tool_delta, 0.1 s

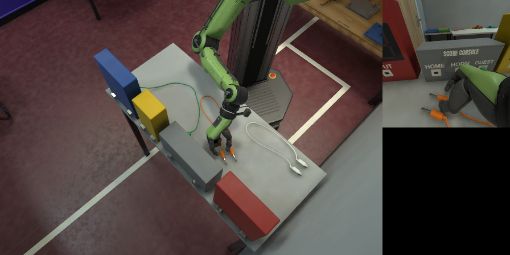R 87 998 384, 24 82 -52, -93 4 -37, 15, tips 16 26 124, 15 69 125, 6 44 74, -10 40 66. Camera 1029, -3 90 44, 100 3 0

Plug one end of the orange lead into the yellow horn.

R496500510501500500499t500500500i500500500m500500500r500500500
